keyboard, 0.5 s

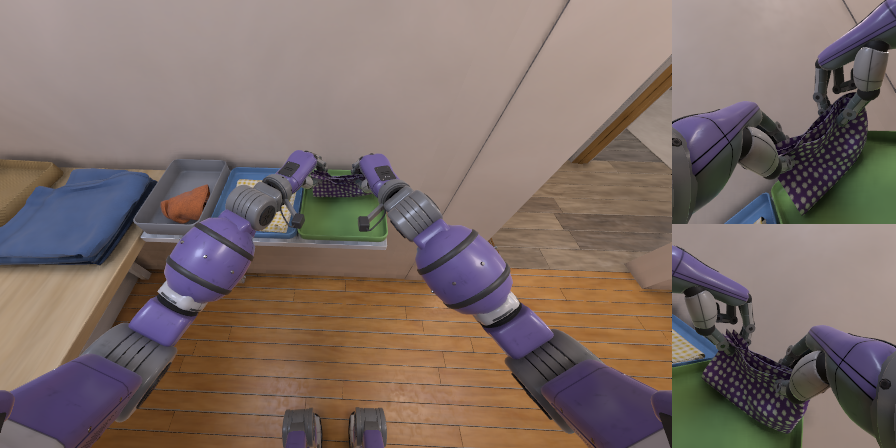R 57 418 436, -22 80 56, -19 -60 78, 0, tips 17 41 123, 24 57 125, 6 55 125, -10 43 56. L -42 424 454, 35 77 54, -32 64 -70, 0, tips 16 -40 123, 24 -56 125, 7 -55 125, -10 -43 56. Base. Head 0 54. Camera 1316, 0 81 58, 100 0 0

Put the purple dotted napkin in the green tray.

R> d1 f20 s19 q2 L> f18 s23 k2 q2 j1 x1
